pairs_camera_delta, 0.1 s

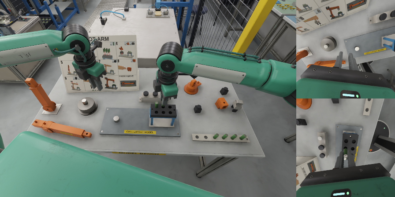R 65 7 575, 0 62 79, 23 77 -60, 13. L -216 -52 587, 1 61 79, 89 36 -28, 20. Base. Head 17 52. Camera 624, 0 -61 -79

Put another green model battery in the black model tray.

R: position x=+0 y=+1 z=+2 rotation rx=+0.2 ry=+0.0 rz=+0.0 grip=-12 | L: position x=+0 y=+0 z=+0 | base forward=+0 left=+0 turn_left=+0.0 | head pan=-0.1 tilt=+0.0
